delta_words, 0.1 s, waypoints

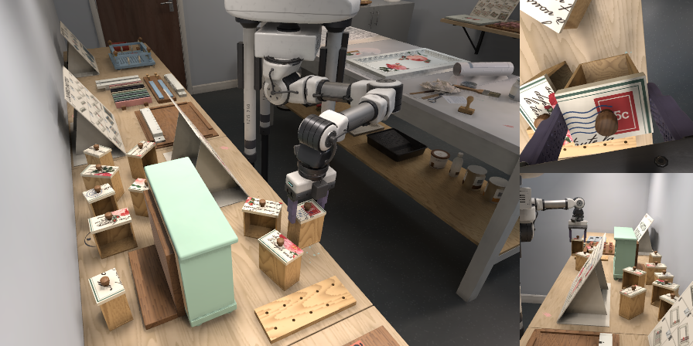R 114 565 678, -3 100 4, 87 1 48, 74. Base. Camera 718, 0 55 83, 100 0 0

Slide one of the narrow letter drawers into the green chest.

R left 10 up 63 away 13 tipaway 5 ccw 10 tipleft 5 close 10 B500500500
